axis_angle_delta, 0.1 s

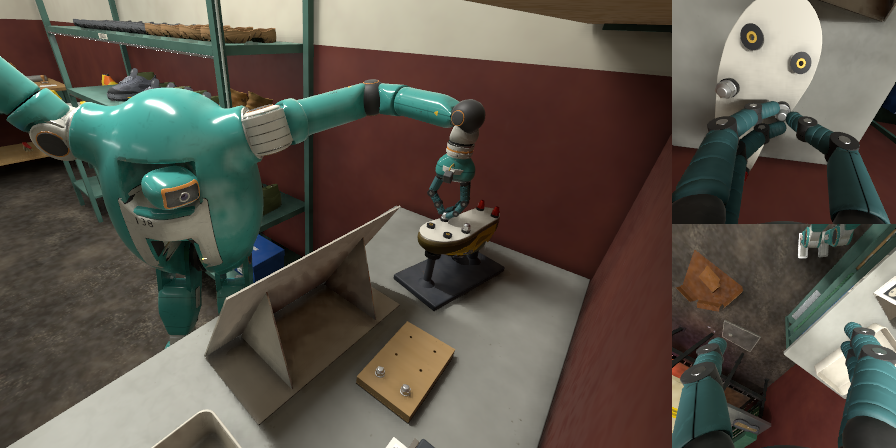R 364 -306 468, 0 0 -100, 0 100 0, 126, tips 0 -75 146, 12 74 147, -12 74 147. L 113 682 201, 0 0 -100, -61 -79 0, 2, tips 0 11 144, 12 -13 146, -12 -4 144. Base. Camera 850 334 600, -86 8 -51, 7 100 4

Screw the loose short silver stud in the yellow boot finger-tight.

right position: 0.1 0.0 0.0
left position: 0.2 -0.1 -0.2; rotation: -0.27 -0.37 -0.89 0.2; gripper: 0.0; thumb: 0.0 -0.3 -0.1; index: 0.0 0.9 -0.3; middle: 0.0 -0.7 0.3
base: 0.0 0.0 0.0
